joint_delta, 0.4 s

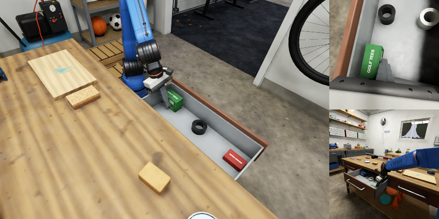R joints 24 -1 118 19 51 -36, 802 -233 32, 31 14 -94, 4 -99 -13, 0. Camera 1265 -701 691, -49 48 -73, 67 74 4

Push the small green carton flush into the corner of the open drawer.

R484491509497495517500
